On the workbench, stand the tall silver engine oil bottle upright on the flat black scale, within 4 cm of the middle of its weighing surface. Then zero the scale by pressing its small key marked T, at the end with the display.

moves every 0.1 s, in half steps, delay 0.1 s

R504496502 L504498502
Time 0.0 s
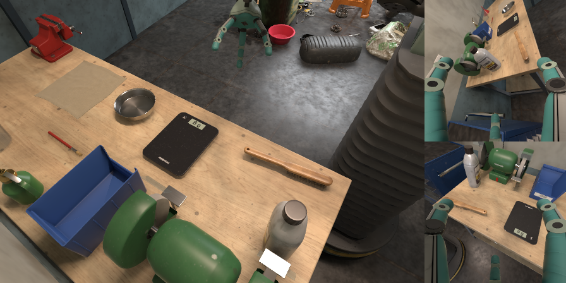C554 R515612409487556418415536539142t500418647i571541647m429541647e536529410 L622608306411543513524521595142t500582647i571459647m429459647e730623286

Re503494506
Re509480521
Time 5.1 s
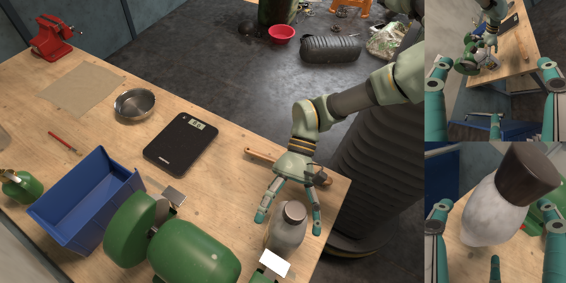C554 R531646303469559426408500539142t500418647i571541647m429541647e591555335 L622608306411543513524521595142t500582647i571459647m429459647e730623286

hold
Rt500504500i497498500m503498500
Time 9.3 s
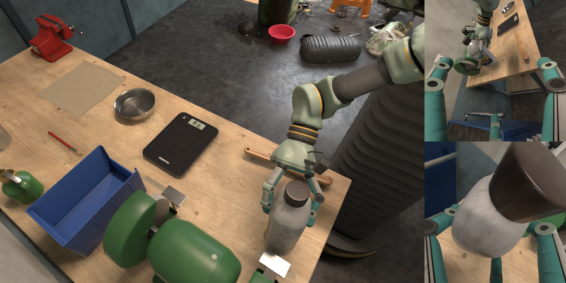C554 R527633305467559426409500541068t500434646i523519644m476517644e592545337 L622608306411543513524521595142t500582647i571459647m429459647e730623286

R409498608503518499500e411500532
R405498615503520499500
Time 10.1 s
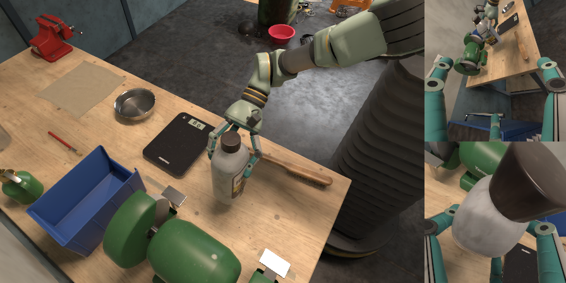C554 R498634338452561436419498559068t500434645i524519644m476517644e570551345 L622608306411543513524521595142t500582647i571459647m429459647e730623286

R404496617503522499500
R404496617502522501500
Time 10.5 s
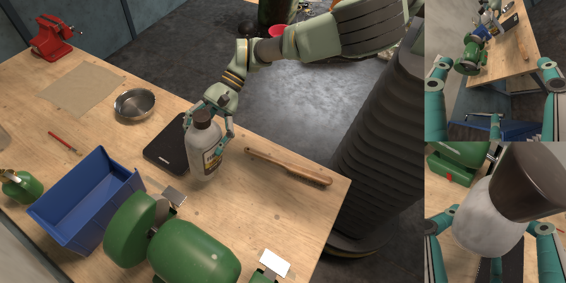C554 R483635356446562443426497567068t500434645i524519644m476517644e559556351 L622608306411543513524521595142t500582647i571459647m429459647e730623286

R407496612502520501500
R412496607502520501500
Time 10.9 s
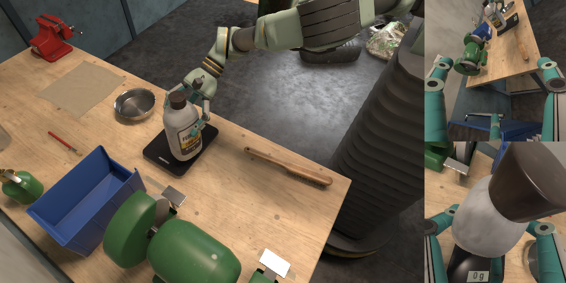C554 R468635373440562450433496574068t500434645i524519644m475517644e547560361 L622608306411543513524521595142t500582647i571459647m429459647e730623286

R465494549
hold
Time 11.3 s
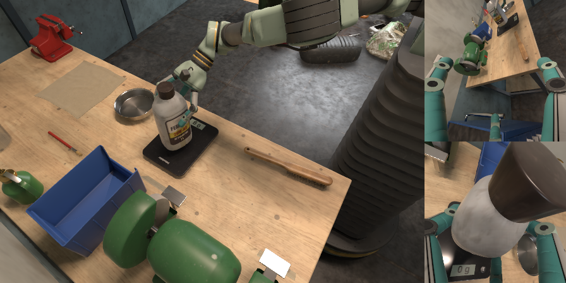C554 R462635381438563453437495578068t500434645i524519645m475517644e542562367 L622608306411543513524521595142t500582647i571459647m429459647e730623286

hold
hold
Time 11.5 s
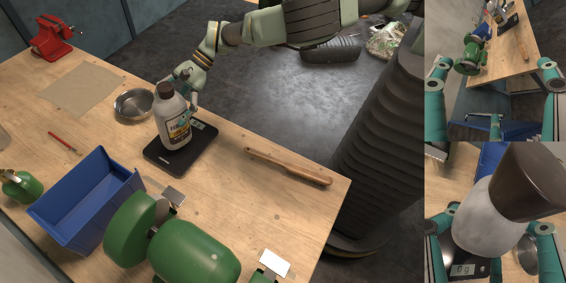C554 R462635381438563453437495578068t500434645i524519645m475517644e542562367 L622608306411543513524521595142t500582647i571459647m429459647e730623286

hold
hold
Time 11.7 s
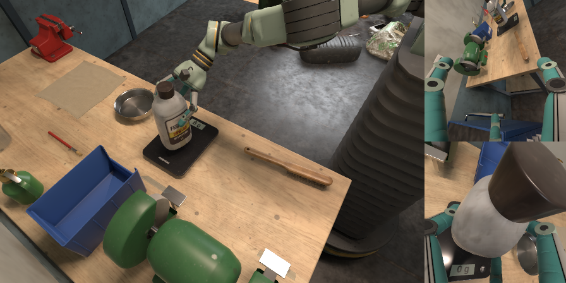C554 R462635381438563453437495578068t500434645i524519645m475517644e542562367 L622608306411543513524521595142t500582647i571459647m429459647e730623286

R504492500
R507492499
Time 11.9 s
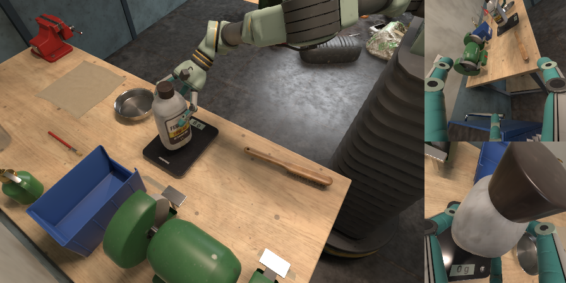C554 R462635381438563453437495578068t500434645i524519645m475517644e542562367 L622608306411543513524521595142t500582647i571459647m429459647e730623286

R508492497
hold
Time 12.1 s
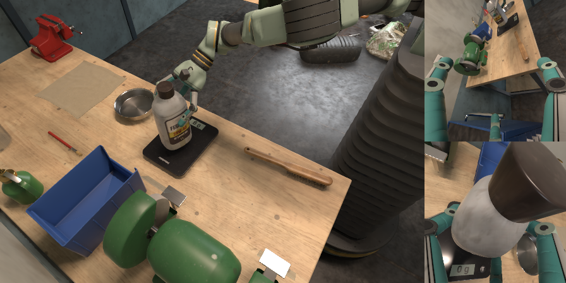C554 R462635381438563453437495578068t500434645i524519645m475517644e542562367 L622608306411543513524521595142t500582647i571459647m429459647e730623286

hold
hold
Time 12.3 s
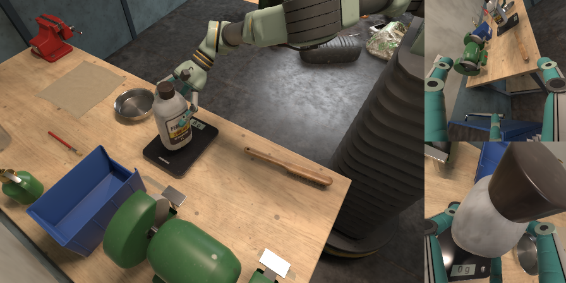C554 R462635381438563453437495578068t500434645i524519645m475517644e542562366 L622608306411543513524521595142t500582647i571459647m429459647e730623286

hold
R504510502
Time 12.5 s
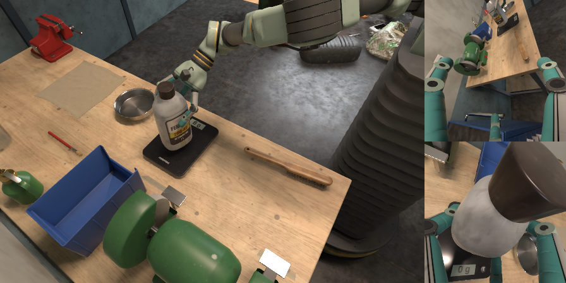C554 R462635381438563453437495578068t500434645i524519645m475517644e542562366 L622608306411543513524521595142t500582647i571459647m429459647e730623286

R504526502
R504538502499500502500
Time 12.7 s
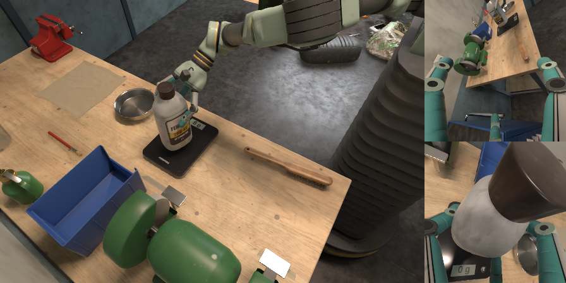C554 R462636380438563453437495578068t500434645i524519644m475517644e542562366 L622608306411543513524521595142t500582647i571459647m429459647e730623286

R502538501t500525500i497485496m505488496
R504526502t500509501i499496499m501496499
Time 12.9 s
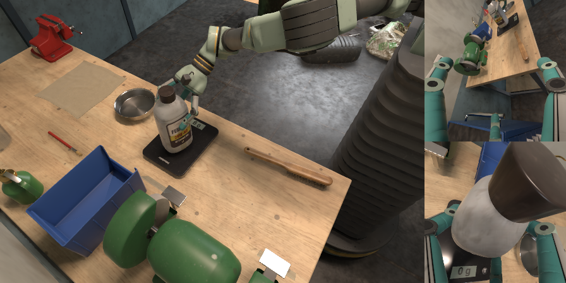C554 R462639380437562453437495578068t500434645i524519644m475517644e542564366 L622608306411543513524521595142t500582647i571459647m429459647e730623286

R504512502t500499500i501500500m499500500
Rt500498500i502500500m498501500
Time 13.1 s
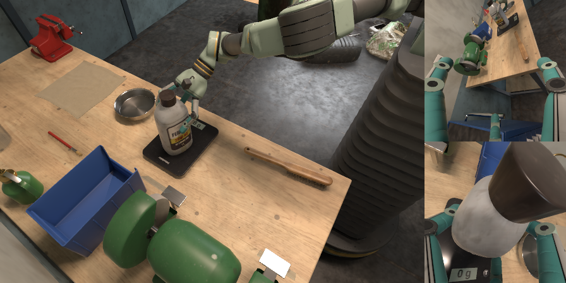C554 R462642380437562453437495578069t500434645i523520644m475517644e541567366 L622608306411543513524521595142t500582647i571459647m429459647e730623286

Rt500497500i504500500m497501500
Rt500496499i505501500m496502500
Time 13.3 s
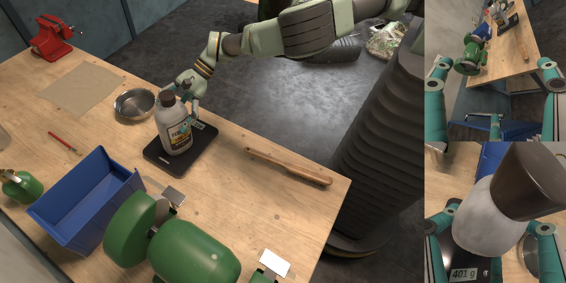C554 R462642381437562453437495578072t500431645i524521645m474518645e541568367 L622608306411543513524521595142t500582647i571459647m429459647e730623286

Rt500493500i523509501m480510501
Rt500488500i538517500m470515502
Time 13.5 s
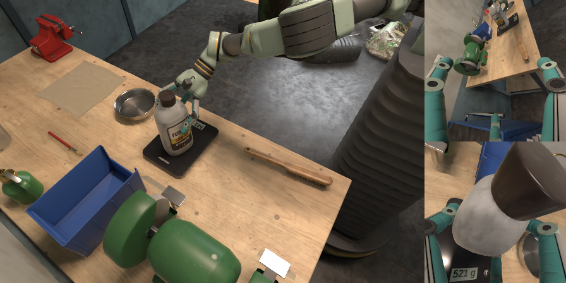C554 R462642381437562453437495578077t500429645i528522645m472519645e541568367 L622608306411543513524521595142t500582647i571459647m429459647e730623286

Rt500492502i539518500m466517502
Ri525512500m474513501
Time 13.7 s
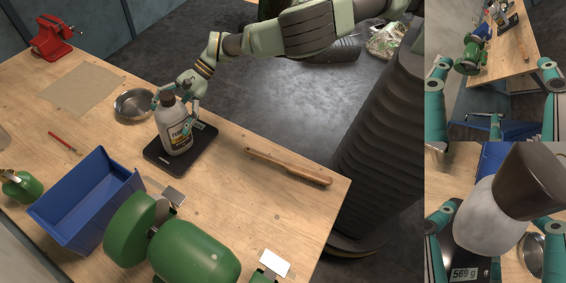C554 R462642380437562453437495578114t500421645i551532647m453529647e541568367 L622608306411543513524521595142t500582647i571459647m429459647e730623286

Rt500498501i513506500m482509499
Rt500497500
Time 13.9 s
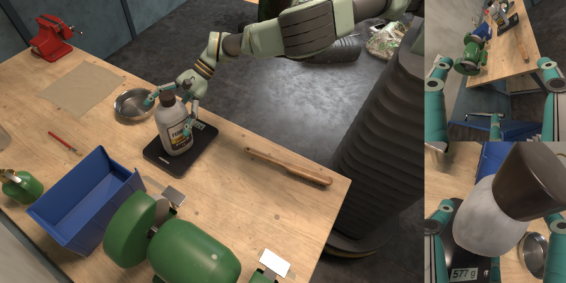C554 R462642380437562453437495578140t500419647i568540646m435538647e541568367 L622608306411543513524521595142t500582647i571459647m429459647e730623286

hold
Rt500499500
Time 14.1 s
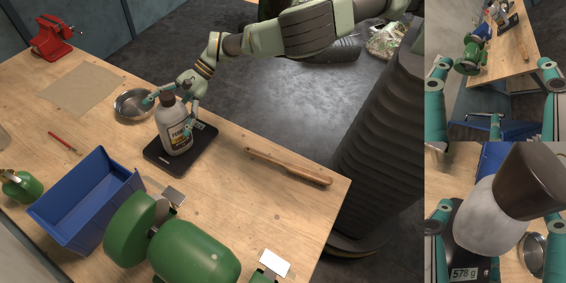C554 R462642380437562453437495578142t500417646i571541646m430541647e541568367 L622608306411543513524521595142t500582647i571459647m429459647e730623286

Rt500501500
Rt500502500
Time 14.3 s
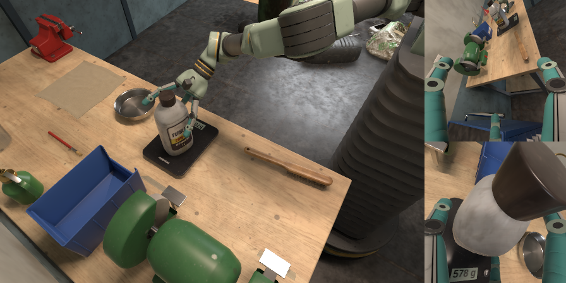C554 R462642380437562453437495578142t500417646i571541647m429541646e541568367 L622608306411543513524521595142t500582647i571459647m429459647e730623286

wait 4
R501498503
hold
hold
hold
R521490516e504486497
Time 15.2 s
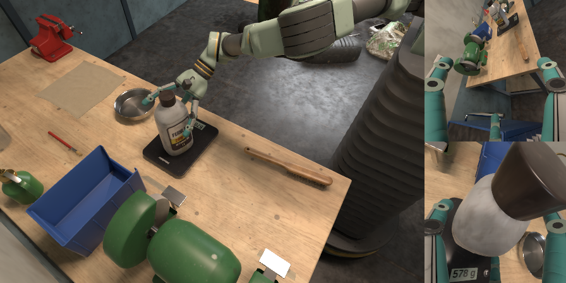C554 R462642381437562453437495578142t500418646i571541647m429541646e541568367 L622608306411543513524521595142t500582647i571459647m429459647e730623286

R542482531e501476503
R566472551501498498500e502460505
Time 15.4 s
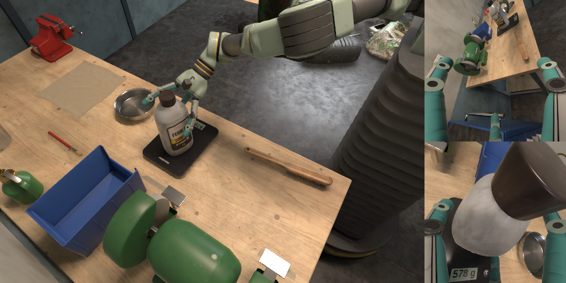C554 R462642381437562453437495578142t500418646i571541647m429541646e541568367 L622608306411543513524521595142t500582647i571459647m429459647e730623286

R580470567502496496500t500505500i496498500m504498500e492458519
R576482583505488491500t500513500i490494500m511494500e476466542
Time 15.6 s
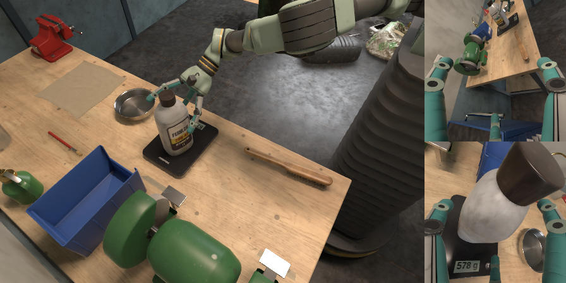C554 R467641384437562453437495578142t500418646i571541647m429541646e541565367 L622608306411543513524521595142t500582647i571459647m429459647e730623286

R561502593507480486500i490494500e459476569
R527532586510474481500t500510500i491494500m510494500e450510578
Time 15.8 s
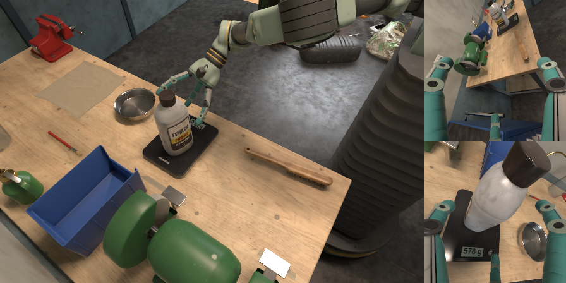C554 R473639389439563453436495577137t500424647i566539647m434538647e540561369 L622608306411543513524521595142t500582647i571459647m429459647e730623286

R495554574510472481500t500506500i491494500m510494500e449538579
R474560554509474482500t500505500i490494500m510494500e457552568
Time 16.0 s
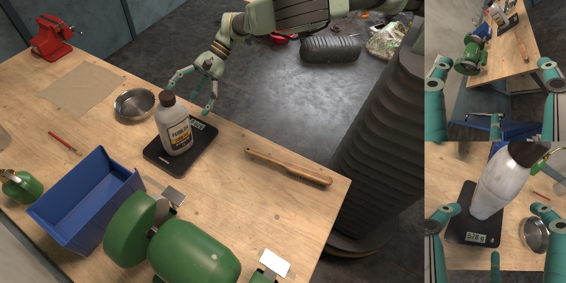C554 R477640396445567451431496572122t500431647i560535647m440534647e536560375 L622608306411543513524521595142t500582647i571459647m429459647e730623286

R469554538507480486500t500505500i490495500m510494500
R477536522t500506500i490495500m510494500
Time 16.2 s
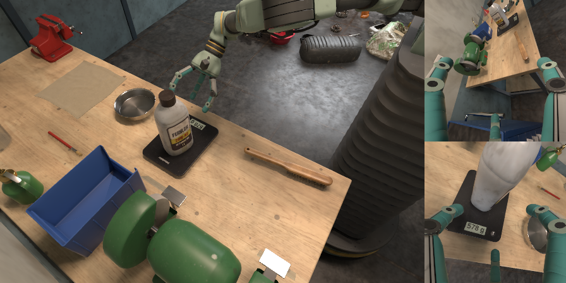C554 R475645401452571449426498567110t500435647i554531647m447531647e533564381 L622608306411543513524521595142t500582647i571459647m429459647e730623286

R489516512503494495500t500507500i490495500m510494500
Rt500508500i490494500m510494500
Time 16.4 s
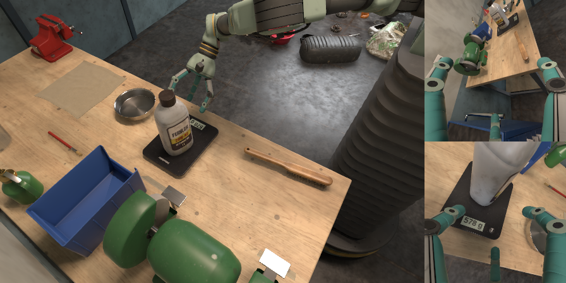C554 R473649403457574448423500563099t500438647i549528647m452527647e531568385 L622608306411544513524521595142t500582647i571459647m429459647e730623286

Rt500508500i490494500m510494500
Rt500509500i490494500m510494500
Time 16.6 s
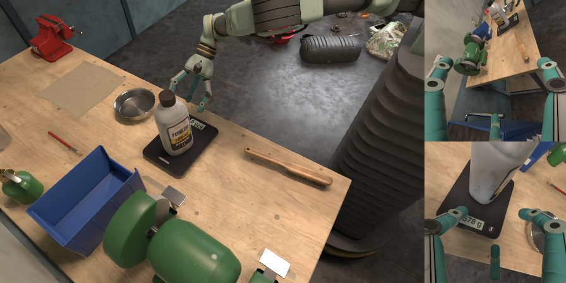C554 R472650404458574448422500563087t500443647i543525647m458524647e530569386 L622608306411543513524521595142t500582647i571459647m429459647e730623286

R502498501t500509500i490494500m511494500
Rt500511500i489494500m510494500
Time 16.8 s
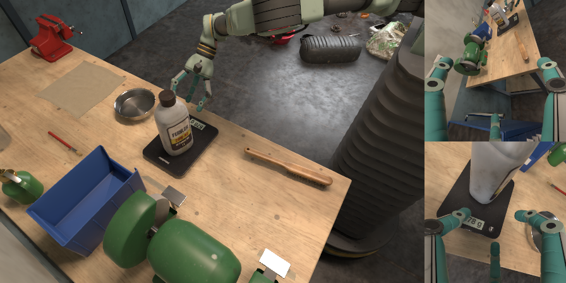C554 R472650404458574448422500563075t500448647i537522647m464521647e530569386 L622608306411543513524521595142t500582647i571459647m429459647e730623286

Rt500512500i495497500m505497500
Rt500512500i495497500m504498500
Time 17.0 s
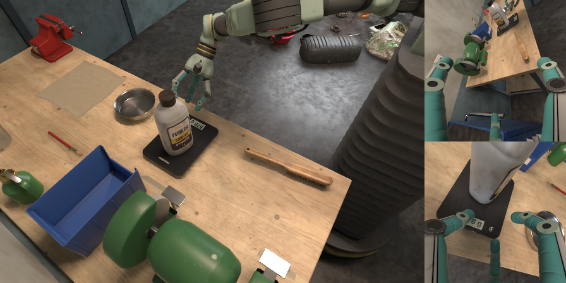C554 R472650404458574448422500563061t500454647i531518647m470517647e530569386 L622608306411543513524521595142t500582647i571459647m429459647e730623286

Rt500512500
Rt500504499i491495498m508496498
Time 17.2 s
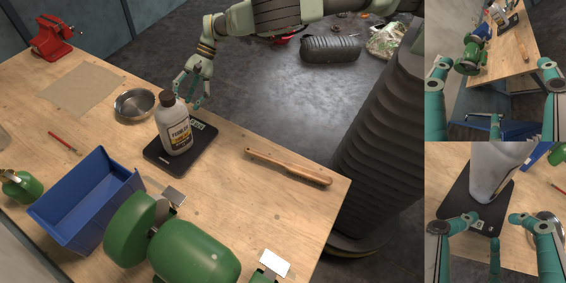C554 R472650404458574448422500563052t500462647i528517647m472516647e530569386 L622608306411543513524521595142t500582647i571459647m429459647e730623286

Rt500502500i499499500m501500500
R495510493t500502500
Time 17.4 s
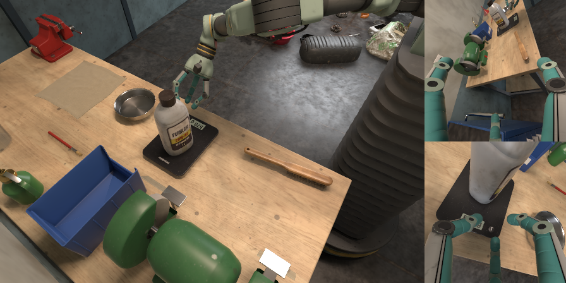C554 R472650404458574448422500563045t500468647i526515647m475515647e530569386 L622608306411543513524521595142t500582647i571459647m429459647e730623286

R487528482
R480550474
